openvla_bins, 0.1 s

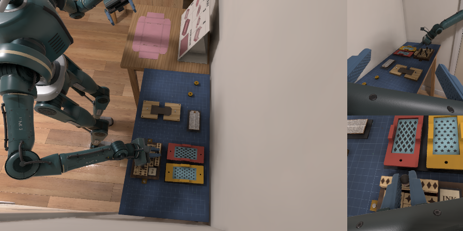R -77 173 953, 66 17 73, 21 89 -40, 14. L -238 -471 965, 41 86 -30, -88 46 11, 110. Base. Camera 1016, 5 -43 -90

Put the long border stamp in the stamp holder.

128 128 128 128 128 128 23 128 128 128 128 128 128 255 128 128 128
